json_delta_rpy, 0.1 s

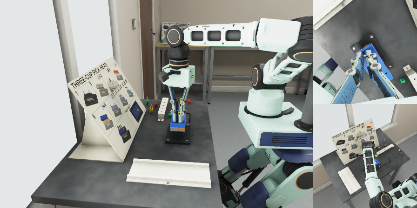R 382 157 954, -1 -1 -100, 93 -37 0, 8. Camera 389 923 1314, 9 -92 -38, -100 -8 -2

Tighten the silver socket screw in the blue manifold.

{"arm": {"position": {"x": 0.3, "y": 0.4, "z": 0.2}, "grip": 0.13}}
